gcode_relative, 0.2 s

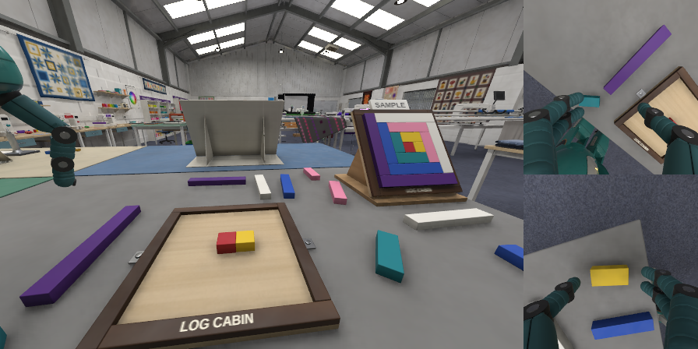R 427 -475 39, 0 0 -100, -100 1 0, 85, tips 0 -52 146, 12 51 147, -12 51 147. L 332 299 145, 0 1 -100, 82 -57 0, 75, tips 0 47 145, 12 -45 146, -12 -45 146. Base. Camera 201 11 216, 94 11 -33, 11 -99 0

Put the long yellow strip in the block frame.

T1 G91 G1 X0.9 Y0.6 Z-5.4 A0.0 B0.0 C0.0 S85.8
T2 G91 G1 X0.0 Y0.0 Z0.0 A0.0 B0.0 C0.0 S75.8
